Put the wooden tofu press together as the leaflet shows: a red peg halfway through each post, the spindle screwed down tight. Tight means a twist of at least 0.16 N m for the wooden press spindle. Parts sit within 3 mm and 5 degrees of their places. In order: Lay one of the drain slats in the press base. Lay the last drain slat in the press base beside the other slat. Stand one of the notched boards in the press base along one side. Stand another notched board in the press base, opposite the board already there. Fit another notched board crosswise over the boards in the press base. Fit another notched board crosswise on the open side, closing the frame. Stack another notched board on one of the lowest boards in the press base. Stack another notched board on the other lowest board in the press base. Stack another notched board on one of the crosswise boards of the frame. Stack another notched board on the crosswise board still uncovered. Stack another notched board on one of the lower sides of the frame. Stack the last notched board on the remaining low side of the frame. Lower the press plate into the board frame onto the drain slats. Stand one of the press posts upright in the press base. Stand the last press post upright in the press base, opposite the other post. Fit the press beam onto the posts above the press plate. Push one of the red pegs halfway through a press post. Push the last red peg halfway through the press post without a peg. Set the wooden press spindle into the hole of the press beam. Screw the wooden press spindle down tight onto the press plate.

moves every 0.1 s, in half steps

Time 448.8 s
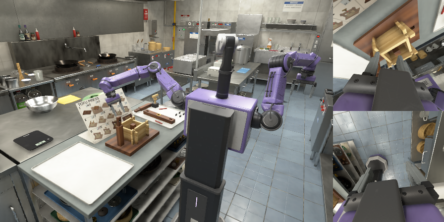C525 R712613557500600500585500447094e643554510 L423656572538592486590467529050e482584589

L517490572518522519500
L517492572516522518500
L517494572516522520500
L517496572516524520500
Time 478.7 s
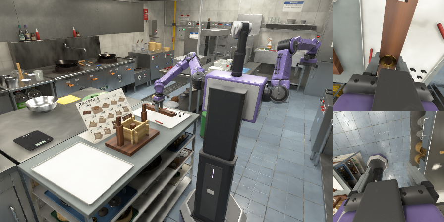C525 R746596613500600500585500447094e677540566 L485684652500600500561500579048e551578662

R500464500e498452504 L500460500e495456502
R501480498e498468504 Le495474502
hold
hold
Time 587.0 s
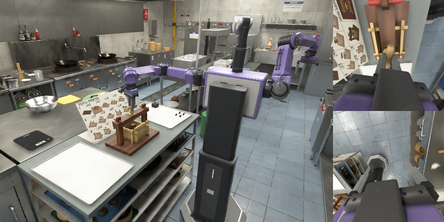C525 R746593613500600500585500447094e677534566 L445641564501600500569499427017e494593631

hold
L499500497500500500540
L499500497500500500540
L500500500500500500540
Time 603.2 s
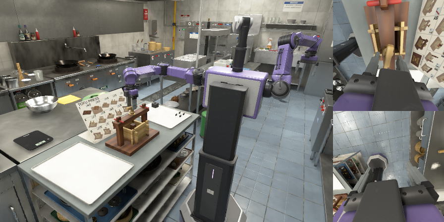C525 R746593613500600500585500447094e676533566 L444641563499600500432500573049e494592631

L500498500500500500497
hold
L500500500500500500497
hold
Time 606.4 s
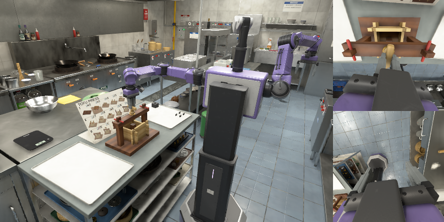C525 R746593613500600500585500447094e677533566 L444641564500600500567500574017e494593631

L500502500500638500500
L498502499498638499500
L498502499498638499500
L499502497500628500500
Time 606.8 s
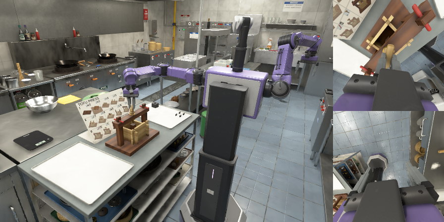C525 R747593613500600500585500447094e677533566 L444642564500600500599500489017e494593631

L499504497500614500500
L501502498500592500500
L500502500500572500500
L500502500500546500500
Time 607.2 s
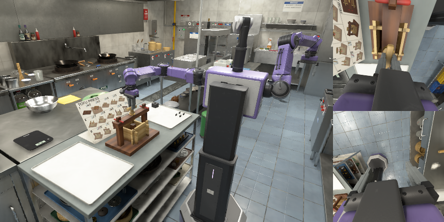C525 R747593613500600500585500447094e676533566 L445642564500600500578500438017e494593631

hold
hold
hold
hold
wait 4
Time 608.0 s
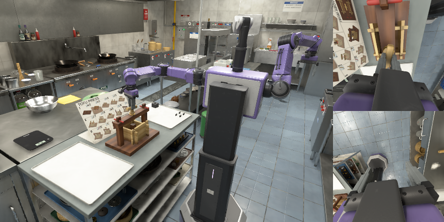C525 R747593613500600500585500447094e676533566 L445642564500600500568500427017e494593631

L498500499499500502540
L498500499499500502540
L498500499500500500540
L500500500500500500536
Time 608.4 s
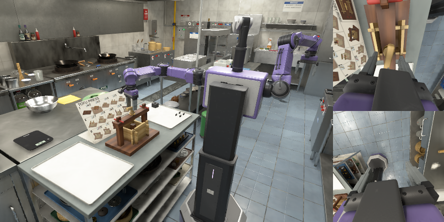C525 R746593613500600500585500447094e676533566 L445642564500600500568500427075e494593631

hold
hold
hold
L501500498500486500500
L501500498500462500500
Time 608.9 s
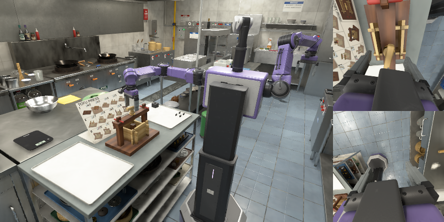C525 R746593613500600500585500447094e676533566 L445642564500600500570500428094e494593631

L501500498500432500500
L500500500500404500500
L500500500500382500500
L500500500500370500500
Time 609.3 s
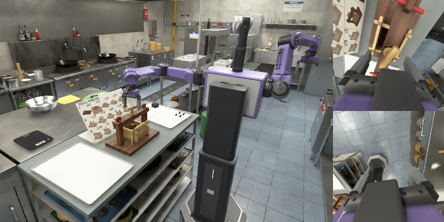C525 R746593613500600500585500447094e676533566 L444642564500600500596500472094e494593631

L500500500500366500500
L500500500500364500500
L500500500500364500500
L500500500502364501500
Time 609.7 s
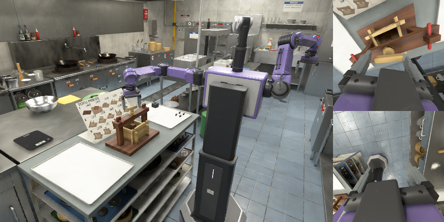C525 R746593613500600500585500447094e676533566 L444642564500600500585500552094e494593631

L502500501502364501500
L502500501502362501500
L500500500500362500500
L501500498500362500500
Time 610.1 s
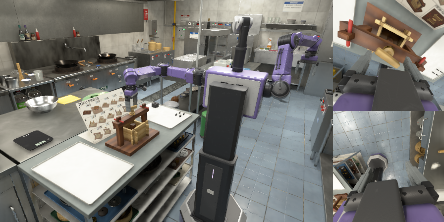C525 R746593613500600500585500447094e676533566 L444642563499600500518500598094e494593631

L501500498500372500500
L500500500502386501500
L500500500502406501500
L500500500502426501500
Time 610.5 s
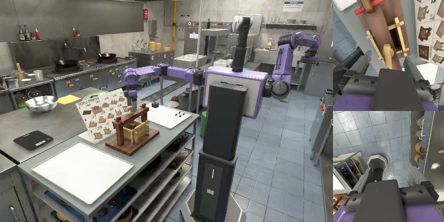C525 R746593613500600500585500447094e676533566 L444642563499600500449500586094e494593631

L500500500500452500500
L500500500500476500500
hold
L500500500500498500497
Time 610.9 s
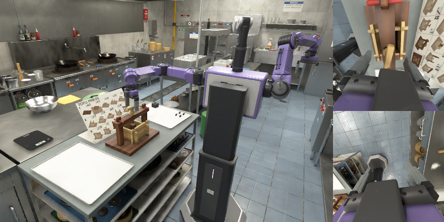C525 R746593613500600500585500447094e676533566 L444642563499600500432500573094e494593631

hold
L501500498500500500497
hold
L500500500500502500497
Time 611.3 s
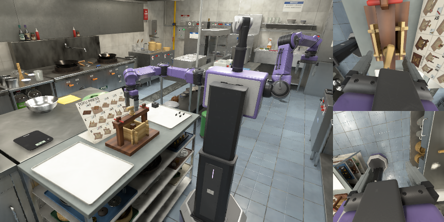C525 R746593613500600500585500447094e676533566 L444642563499600500431500573088e494593631

hold
L500500500500500500497
hold
L500500500500500500497
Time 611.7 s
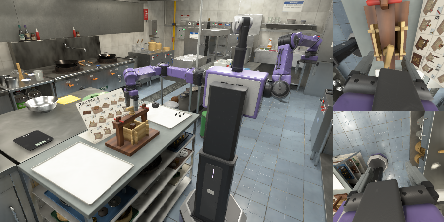C525 R746593613500600500585500447094e676533566 L444642563499600500432500573082e494593631

hold
L500500500500500500497
hold
L500500500500500500497
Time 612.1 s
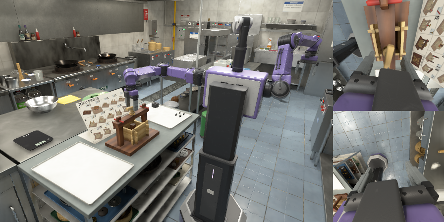C525 R746593613500600500585500447094e676533566 L444642563499600500432500573076e494593631

hold
L500500500500500500497
hold
L500500500500500500497
